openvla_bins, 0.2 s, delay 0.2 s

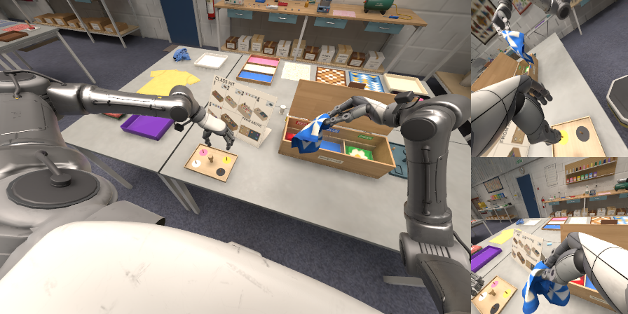R 316 -126 533, -69 31 65, 18 -80 57, 0, tips 17 42 135, 25 55 136, 7 55 137, -12 51 131. L -73 -50 670, 0 58 82, -100 -8 5, 65, tips 12 -11 134, 25 -91 135, 7 -91 135, -11 -92 131. Base. Head 20 54. Camera 745, 0 -58 -81

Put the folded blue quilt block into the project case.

129 127 130 128 128 128 0 128 128 128 128 128 128 128 128 128 128 128 128 128 127 129 128 128 128 159 128 128 128 128 128 128 128 128 128 128 128 128 129 128 128 128 128
